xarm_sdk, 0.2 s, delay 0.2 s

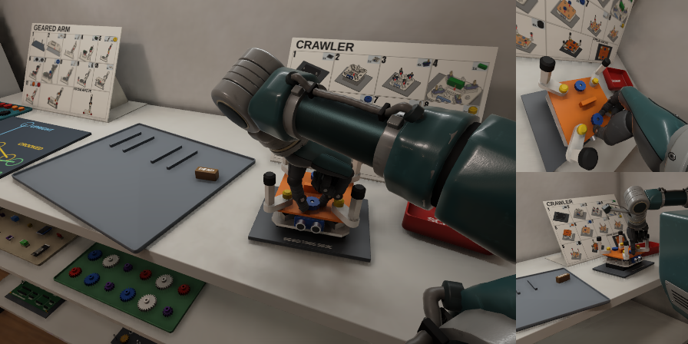R 516 -25 79, 1 1 -100, 88 -48 0, 10, tips 14 29 124, 15 62 125, 7 45 63, -10 43 56, -22 41 51. Camera 172 -230 377, 62 59 -53, 68 -73 -1
arm.set_servo_cartesian([516.5, -25.3, 79.1, 179.7, -0.7, 61.5])
arm.set_gripper_position(87)
arm.move_thumb(14.2, 28.7, 123.9)
arm.move_index(15.3, 62.4, 124.9)
arm.move_middle(6.8, 44.7, 62.5)
arm.move_ring(-10.1, 43.3, 55.5)
arm.move_little(-21.8, 41.3, 50.6)

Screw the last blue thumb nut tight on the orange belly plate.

arm.set_servo_cartesian([517.3, -24.5, 78.7, 179.9, -0.8, 61.6])
arm.set_gripper_position(75)
arm.move_thumb(14.2, 27.7, 123.9)
arm.move_index(15.3, 63.4, 124.8)
arm.move_middle(6.8, 44.8, 62.5)
arm.move_ring(-10.4, 42.8, 55.6)
arm.move_little(-21.4, 41.3, 50.6)
